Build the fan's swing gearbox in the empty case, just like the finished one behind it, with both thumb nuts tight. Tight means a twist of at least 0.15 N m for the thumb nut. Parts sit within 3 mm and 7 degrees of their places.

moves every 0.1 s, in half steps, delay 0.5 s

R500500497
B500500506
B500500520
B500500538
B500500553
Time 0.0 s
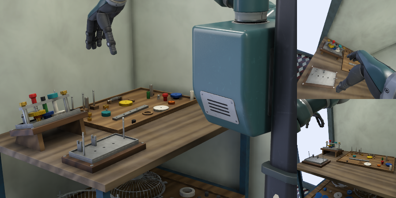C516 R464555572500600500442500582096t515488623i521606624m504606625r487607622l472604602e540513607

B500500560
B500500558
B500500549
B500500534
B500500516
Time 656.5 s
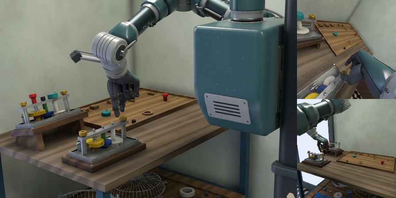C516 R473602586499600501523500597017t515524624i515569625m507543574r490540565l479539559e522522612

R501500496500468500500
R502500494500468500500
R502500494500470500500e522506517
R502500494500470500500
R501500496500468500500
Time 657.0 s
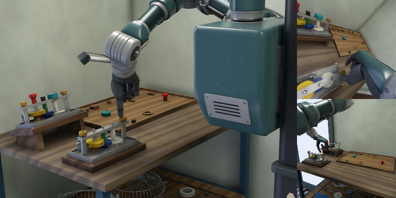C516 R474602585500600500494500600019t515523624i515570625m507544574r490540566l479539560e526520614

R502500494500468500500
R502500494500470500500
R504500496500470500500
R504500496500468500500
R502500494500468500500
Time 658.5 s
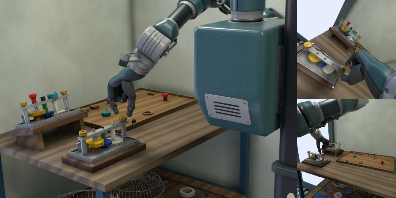C516 R475602583501600500418500558019t515523624i515570625m507544574r490540566l479539560e547521626

hold
hold
hold
R500502497t500502500i500499500
R499504499t500506499i500495499m500500498r500500498l500500498
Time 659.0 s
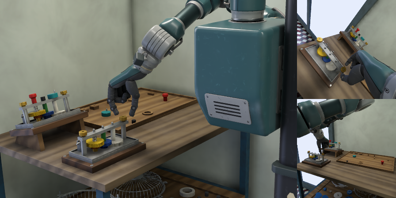C516 R476602582500600500406500535019t515523624i515570625m507544574r490540566l479539560e554522628

R497508500t500501500i500499500m499500500r500499500l501500500
R496510499t500504499i500495499m500500499r500500499l500500499
R497510497t500499500i500501500m500500501r500500501l500500501
R498510496t500504499i500496499m500500499r500501499l500500499
R500508497t500498501i500502501m500500501r500500501l500500501
R500506500
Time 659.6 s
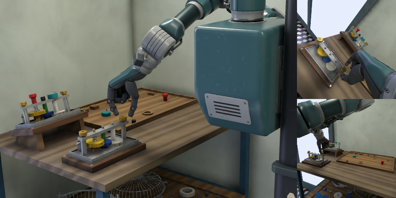C516 R476603583500600500406500535014t515526624i515568625m507544573r490540565l479539559e554522628

R500504500
hold
hold
R500500497
hold
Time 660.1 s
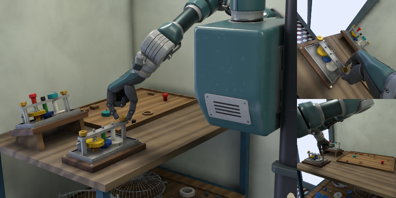C516 R475605583500600500406500535013t515527624i515567625m506544573r490540566l479539559e553524628

hold
Rt500504500i500495500
Rt500506500i500494500
Ri500494500
Rt500502500i501494500
Rt500505498i500494498r500500499l500500499
Rt501514496i502487495m500500497r500500497l500500497
Rt502522493i503481492
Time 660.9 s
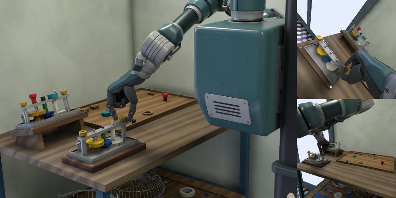C516 R475606583500600500406500535013t515527624i515566626m506544574r490540566l479539560e553525628

Rt502522492i504481492m500500497r500500497l501500497
Rt502522492i504481492m500500497r500500497l501501498
Rm500500497l501501498
Rt501522492i501480492m500500497r500500497l500500498
Rt501525491i501477490m500500497r500500497l500500498
Rt502527489i503474489m500500497l500500498
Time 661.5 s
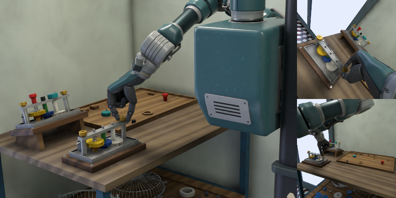C516 R475606583500600500406500535007t516530624i516560625m507544572r490540564l479539557e553525628

Rt503528488i504474488m500500497r500501497l500501498
Rm500500497l500501498
hold
Rm500501498r499501499l500501499
hold
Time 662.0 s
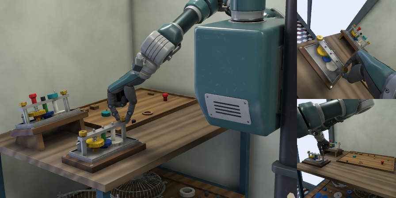C516 R475606583500600500406500535006t515531624i516560625m507544568r490540560l479540554e552525628

hold
R500498500500508500500t504527489r500501499
R500500500500518500500
R500500500503522500500i503475488r500501499
R501500501503526500500i502476489
R501500501500528500500
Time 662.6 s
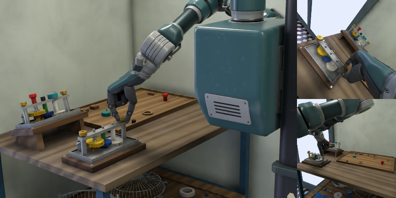C516 R475606583500600500406500535005t516532624i518560625m507545563r490542557l479542551e553525629

R504500504500528500500
R503500503501528499500t507526490i503477490e475492489
R501500501501528499500
R503500503501520499500
R503500503501512499500t510525490
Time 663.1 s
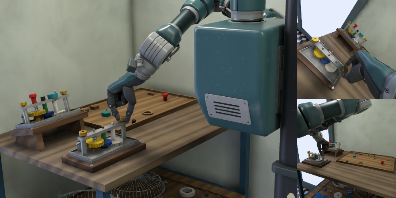C516 R475606582500600500413500549006t514532624i516559625m507545563r490542556l478542551e548525627

R504500504501510499500
R504500504500510500500t511525490i502478490
R504500504500510500500i502479491
R504500501501508499500t511526490i500479490
R499500499501506499500i495478489
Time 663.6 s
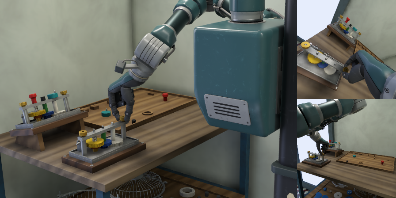C516 R475606582500600500425500567005t512532624i517559625m507545563r490543556l478542551e543524625

Rt501524491i502477490
Rt495512495i504480491
Rt493506498i501483492
Rt492502500i499487495
R507500498t493498502i501491497
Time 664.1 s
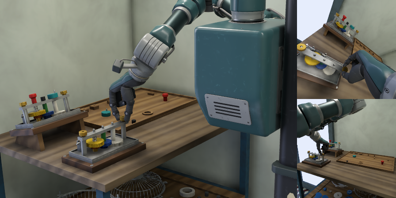C516 R475606582499600499430500571005t517533624i518559625m507545563r490543556l478542551e541524624

R501500499t492494503i500494498
R500496497t492492503i500497499
R500490497t492490503i499500500
R501482496i500499500m500500501r500500501l500500501
R503476497t493491503i500501500m500499503r500500502l500499502
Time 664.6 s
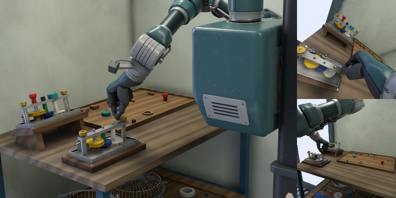C516 R473606583499600500431500573000t524550618i517553623m507545563r490543556l478542551e540524624

R503480497t493489504i499506502m500499508r500499507l500498505
R500486497t497494502r500498506
R497504497r500499504
Rm500500502r500500502l500500502
Rm500500502r500500502
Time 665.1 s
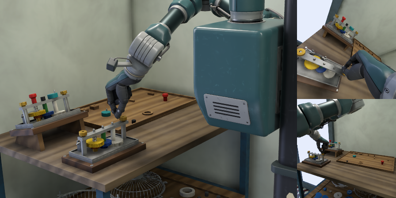C516 R473604583500600500432500573000t521544621i517553624m507545563r490542556l478542551e540523623

Rl500500502
Rm499500502r500500502
R501498499t500496500i500503499m499500502r500499502l501499502
R501494499t500491500i499509499
R501492496499500501500t500489500i499512499m500500501
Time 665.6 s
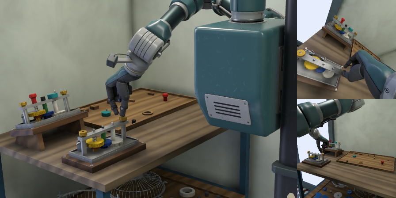C516 R473602583500600500432500573002t515535624i516559626m507544571r490541563l478540556e540522623

R500492497496498504500i499510500
R500492500491496508500t500495500
R504494504484494512500
R507494504478492515500
R507494504477492517500
R506496505477492517500
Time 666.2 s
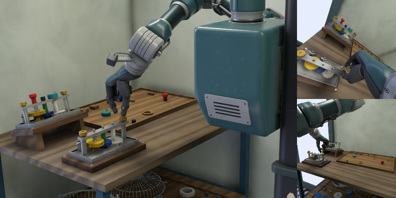C516 R473601583500600500431500573012t515528624i515566625m506544574r490540566l479539559e541522623

R509498505478492515500
R509498505478492515500
R506498505478492518500
R507500507477492517500
R509502505477492517500
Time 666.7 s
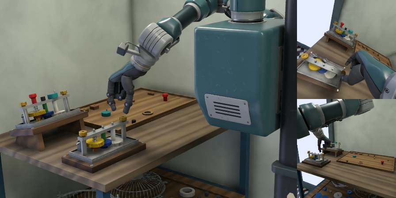C516 R473600584489598484427503569020t515523624i515571625m506544574r490540566l479539559e554527630

R509502505477492517500e562528502
R509502505477492517500
R507504504477492517500
R506506505477492517500
R504508504477492517500
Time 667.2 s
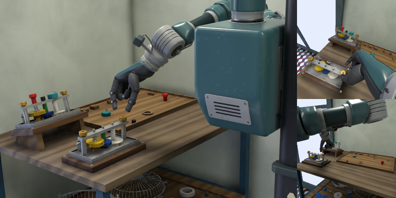C516 R475599585476590463421505562020t515523624i515571625m506544574r490540566l479539559e572536634

R504508501477492517500
R504510501478492515500
R503510500478492515500
R500512500477492517500
R499512501478492518500e469458502
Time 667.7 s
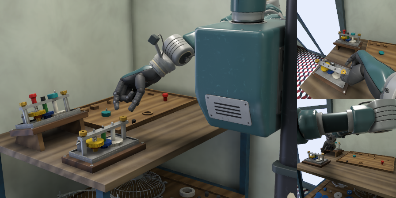C516 R477600586467575442416505554020t515523624i515571625m506544574r490540566l479539559e587544634

R499510501481494515500
R501508496
R501506496
R501502496500500500500
hold
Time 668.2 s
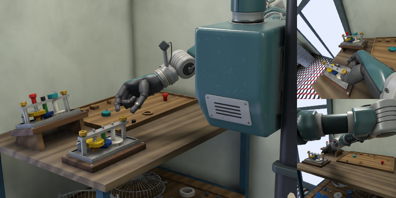C516 R477602587462555425411502547020t515523624i515571625m506544574r490540566l479539559e589544634

R498500496
hold
hold
Rt500501500
R500502494t500502500i500499500
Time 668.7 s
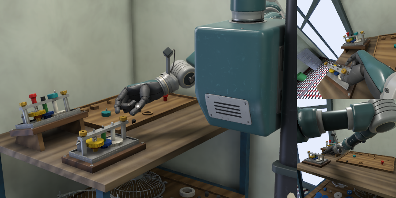C516 R477603587461545420410500544020t515523624i515571625m506544574r490540566l479539559e586541634

R500504494t501504500i501497500m500500498r500501498l500501498
R501506493t500501500i500498500m500499500r500501500l500500501
R499508492t500503500i500498500m500500499r500500499l500501500
R498508490t500499500i500501500m500500501r500500501l500500501
R495510490t500501500i500499500
R495508490t500499500i499500500
R498506490
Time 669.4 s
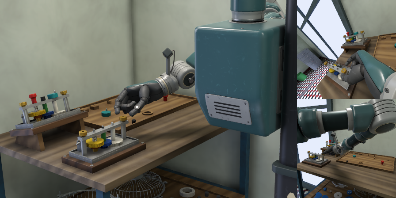C516 R477604587461545420410500544016t515525624i516569625m506544573r490540565l479539558e585542634

R497504492
R497504495
R498504496
hold
hold
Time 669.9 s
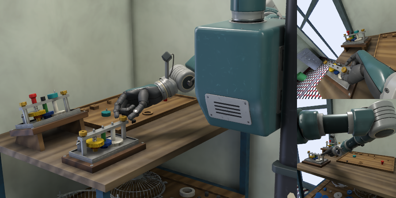C516 R476606585461545420410500544016t515526624i515569625m506543574r490540566l479539559e585546634

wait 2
R498498493t500503500i500497500
Rt500509500i501491500
R500500494t500503500i501497500
Rt501511497i502489497m500500498r500500498l500500499
Rt502520493i503483493m500500497r500500497l500500497
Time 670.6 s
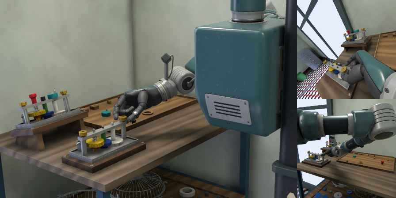C516 R476607585461545420410500544016t515525624i515569625m506543574r490541566l479539559e585548635

Rt503526490i504477490l501500497
Rm500500497r500500497
Rt502526490i502478491m500500497r500500497l501501498
Rm500500497l500500498
Rt502525490m500500497r500500497l500500498
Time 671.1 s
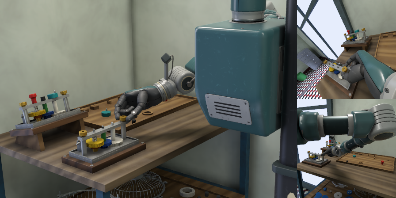C516 R476607584461545420410500544008t515530624i516562624m506544573r490541565l479539559e585548635

Rm500500497l500500498
hold
Rm500500497r500501497l500501498
hold
hold
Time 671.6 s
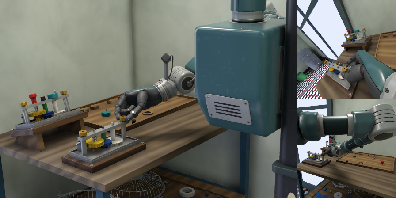C516 R476607584461545420410500544006t515531624i516561624m506544568r490540561l479540555e585548635

R498500493500504500500m500501498r500501499l500501499
R499500492500508500500
R499500486499506501500
R498500485499506501500t503526490r499501499
R499500492500510500500e541588475
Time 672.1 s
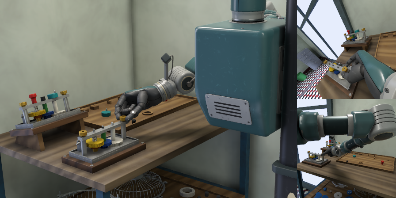C516 R476607584461545420410500544006t515531624i516561624m506544564r490541557l479541552e585549635

R506502500503512500500
R504502501503514500500
R501502501500512500500
R501502501500508500500
R501500501500506500500
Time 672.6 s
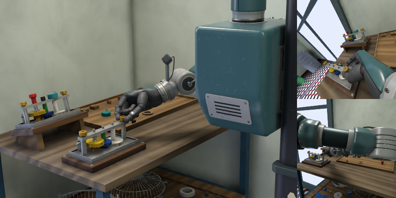C516 R475607583456545422413500549005t514533623i516560624m506545562r490542556l478542551e593565632

R501500501500506500500
R501500501500506500500
R501500501500506500500
R501500501500506500500
hold
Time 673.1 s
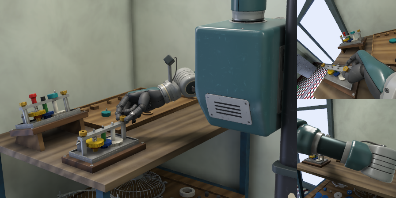C516 R476607583449545427418500557005t515533623i516561624m506545562r490542556l478542551e599577627

R500500500501504499500
R501500499501506499500
R501500499501506501500
R500500500501504501500
R500500500500504500500
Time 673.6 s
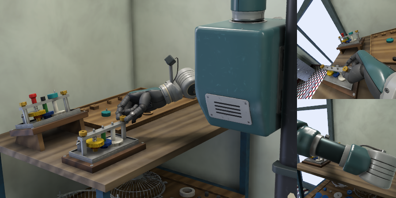C516 R476607583446545429420500561005t515533623i516562625m506545562r490542556l478542551e600580626

hold
hold
R501498501500504500500
R503498503500508500500t505529487i505472486
R503498500501512501500t505531486i505470485
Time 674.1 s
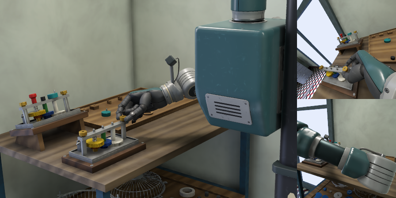C516 R476607584443545431423500564006t515533623i516562625m506545562r490542556l478542551e601583624

R504498501501514501500e512530481
R504498501500514500500i505470485
R504498501500514500500e511530478
R504498501500514500500
R504498501501512499500e507528480
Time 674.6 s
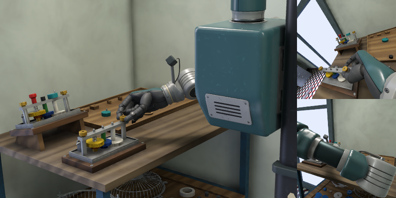C516 R476607584440545434426500567005t515533623i516561624m506545562r490542556l478542551e602585623

hold
R503500503501502501500
hold
hold
R501498501500506500500
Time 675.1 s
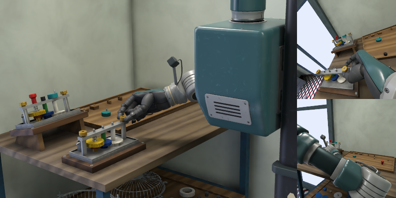C516 R477607584433545441434500575005t514533623i517562625m506545562r490542556l478542551e604594618

R503498503500510500500e503524481
R504500501500510500500
R503500500503510500500e503532473
R498498496501510501500e499542465
R498498496500508500500t504525490i503479491m500501500r500501499l500500499e501542463
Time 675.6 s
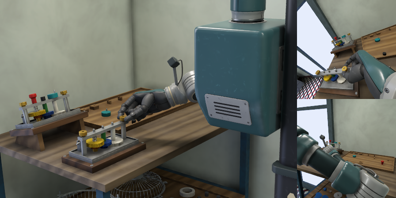C516 R477607584432545442436500576005t515533623i517562625m506545562r490542556l478542551e604596616

hold
Rt506529487i505476488
Rt506532485i506472486
hold
Rt504524490i504479490
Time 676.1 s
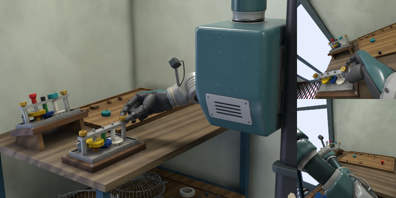C516 R477607585427545449443500582005t515533623i516560624m506545562r490542556l478542551e605604609

Rt501509498i501493498
Rt500499500i500501500
Rt500499500i500501500
R498500496t500499500i500502500
Rt501499500i500502500
Rt501494500i500506500m500499502r500499501l500499501
Ri500506501m500498506r500497503l501497503
Rt500495500i499505501m500499506r500499505l500499504
Rm500500506r500499504l501499503
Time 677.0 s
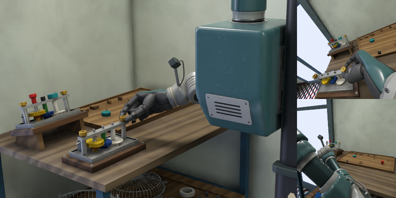C516 R477607585426545450444500583009t515530624i516561624m506545562r490543555l478542550e604607607

Rt499500500m500500506r500499507l501500506
Rr500499505
Rr500500505
R498500496500494500500m500500502r500500502l500500502
R497500497500484500500i500501500e505478518
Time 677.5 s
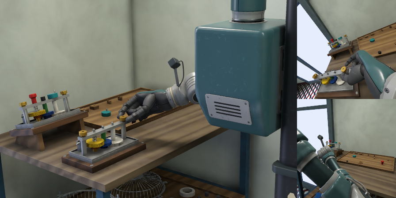C516 R477607585426545450444500583017t515524624i515568625m507544568r490541559l478540554e604607606

R496500499500476500500
R494498500500470500500e500446545
R494498500501466501500
R496498499501466501500
R497498500501468499500
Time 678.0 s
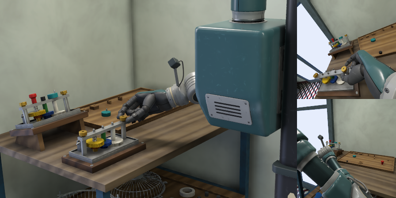C516 R477607584428545447441500581017t515524624i515569625m507543573r490540566l479539559e604607607

R496498502501470499500
R496498502500474500500
R497498500500476500500
R497498497500480500500
R498498496500486500500
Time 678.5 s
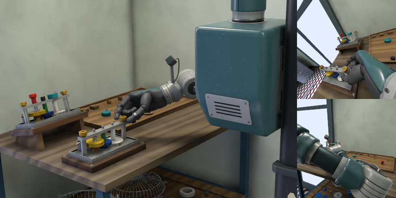C516 R476607584446545429420500560018t515524624i515570625m507543574r490540566l479539560e603592619

R498498496500492500500
hold
hold
hold
hold
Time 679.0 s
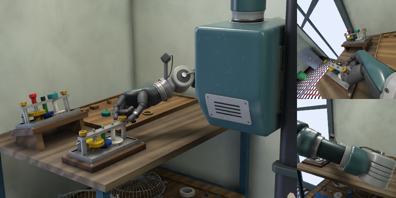C516 R476607585463545419409500542018t515524624i515570625m507543574r490540566l479539560e598583626

Rt500504500i500496500
R501500496t500509500i500490500
Rt501511500i501488500
Rt501505499i501493498
Rt502517494i503484493m500500497r500500498l500500498
Rt504530486i506471485r500500497l501500497
R501498496t504535483i506467482m500500497
